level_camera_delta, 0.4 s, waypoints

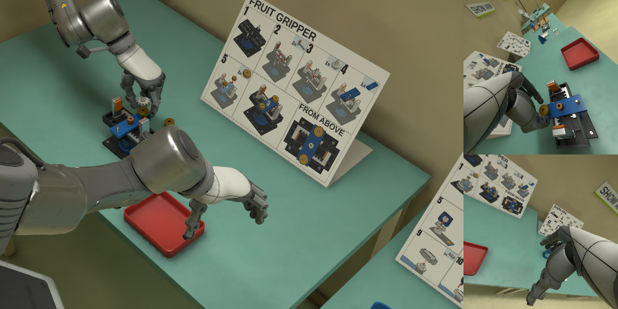R 55 875 723, 0 100 0, 89 0 46, 104, tips 9 -10 133, 25 112 135, 7 113 135, -11 113 131. L -119 1026 1167, -1 100 2, -89 -2 45, 18, tips 15 -27 134, 17 -74 136, 7 -48 72, -11 -45 64. Base. Camera 1132, 6 70 71, 100 -9 0

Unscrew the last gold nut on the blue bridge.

R501501499500500500500 L500499500497573501499t500500500i499500500m500501508r500501507 B500500500
